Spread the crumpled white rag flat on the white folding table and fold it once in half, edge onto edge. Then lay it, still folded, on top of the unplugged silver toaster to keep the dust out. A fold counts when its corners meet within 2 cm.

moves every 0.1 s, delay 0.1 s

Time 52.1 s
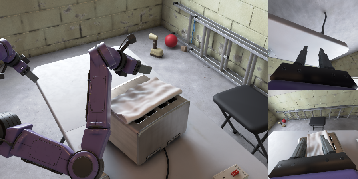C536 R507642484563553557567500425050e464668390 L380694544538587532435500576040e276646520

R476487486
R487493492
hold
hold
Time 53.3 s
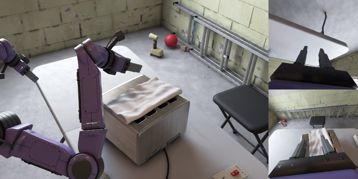C536 R500638479563553556566500425050e464669390 L380694544538587532435500576040e276646520

done
